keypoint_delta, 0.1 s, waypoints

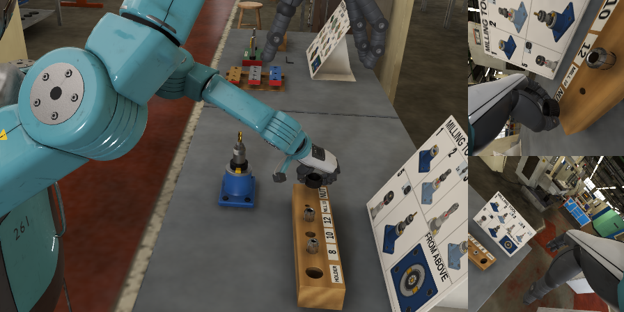R 105 161 559, 0 100 0, 100 0 2, 96, tips 15 -12 123, 21 106 124, 4 106 125. L 215 604 1009, -1 84 54, -100 0 -1, 36, tips 15 -21 124, 21 -72 125, 4 -72 125. Base. Camera 691, 1 48 88, 100 -3 0

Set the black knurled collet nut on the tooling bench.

R499500500 L500499500514501500486501500t501483497i499510498m500507498 B500500500
